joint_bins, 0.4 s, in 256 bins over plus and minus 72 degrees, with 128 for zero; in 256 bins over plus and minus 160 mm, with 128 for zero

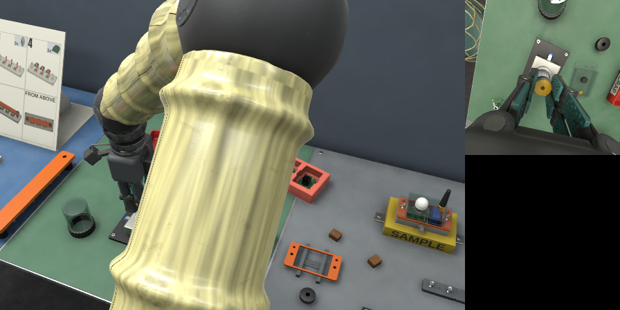R joints 136 13 29 103 -41 -47 142, 734 -81 929, 1 1 -100, 99 -14 0, 24. Torso joints 575. Camera 156 -339 1613, 72 9 -68, 12 -99 -1

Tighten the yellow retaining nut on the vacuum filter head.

122 137 140 128 113 119 77 85 128
